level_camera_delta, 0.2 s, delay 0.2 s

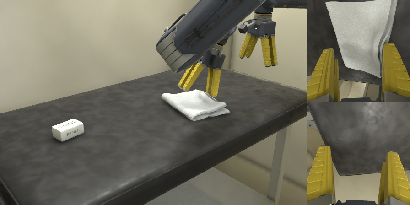R 388 340 1220, 0 100 0, -44 0 90, 110. L 153 418 1106, -31 94 -14, 84 34 41, 100. Camera 474, 0 38 92, 100 0 0

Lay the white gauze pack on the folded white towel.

R500500500500500500500 L439461468498507497497
